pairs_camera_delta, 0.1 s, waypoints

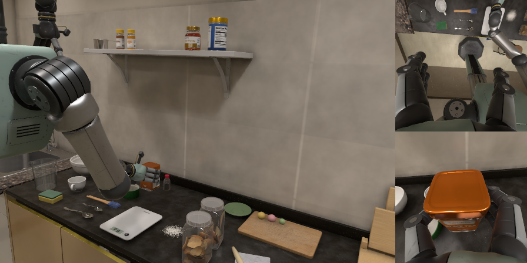R -227 207 1428, 46 22 86, 85 16 -50, 68, tips 0 -45 145, 23 39 146, 0 40 146, -23 40 146. L -566 -268 1133, -4 97 23, 85 15 -51, 126, tips 0 76 145, 23 -74 147, 0 -74 147, -23 -74 147. Camera 1488, 4 -97 -23

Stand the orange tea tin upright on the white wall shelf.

R: position x=-3 y=-38 z=-14 rotation rx=+0.4 ry=-0.1 rz=-0.2 grip=-14 thumb thumb_x=+0 thumb_y=+28 thumb_z=-5 index index_x=+0 index_y=-17 index_z=-3 middle middle_x=+0 middle_y=-16 middle_z=-3 ring ring_x=+0 ring_y=-16 ring_z=-3 | L: position x=+0 y=+0 z=+0 rotation rx=+0.1 ry=+0.0 rz=+0.0
